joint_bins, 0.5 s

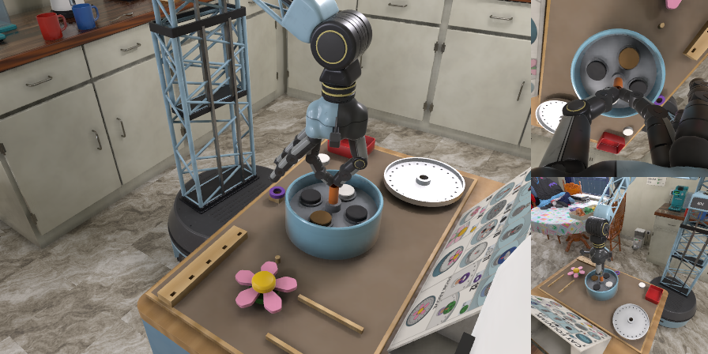R joints 57 82 54 78 108 -58 -19, 755 -350 151, 0 0 -100, -85 -52 0, 0, tips 0 -11 176, 30 116 164, 0 6 178, -30 117 164. Torso joints 781. Camera 1179 -950 666, -59 57 -58, 71 70 -4

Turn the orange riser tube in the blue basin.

127 130 127 126 127 129 127 0 128 128 128 128 120 133 128 128 128 128 122 132 128
